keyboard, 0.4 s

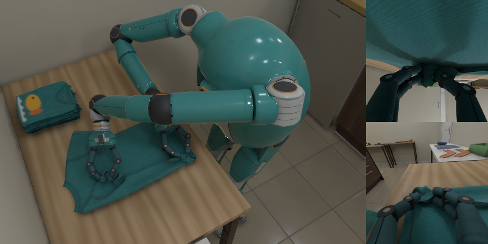R -5 964 673, 46 34 -82, -87 0 -49, 23, tips 0 -21 145, 12 19 147, -12 19 147. L -262 959 579, 7 62 -78, 99 3 12, 22, tips 0 20 146, 12 -18 146, -12 -19 147. Base. Camera 1793, 0 76 64, 100 0 0

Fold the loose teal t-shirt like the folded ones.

R> a3 r2 w8 z14 thumb 0 -2 0 index 0 2 0 middle 0 2 0 L> a3 r3 w9 z14 thumb 0 2 0 index 0 -3 -1 middle 0 -2 0
